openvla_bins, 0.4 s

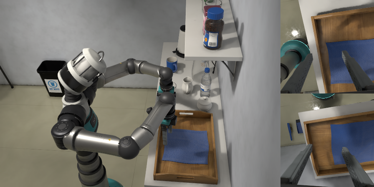R 130 204 1424, 7 77 63, 36 -61 71, 70. L 146 78 1657, 7 77 63, 98 5 -17, 69. Camera 1285, -7 -77 -63

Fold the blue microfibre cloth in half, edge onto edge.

128 138 139 132 171 163 196 132 138 129 128 128 128 198
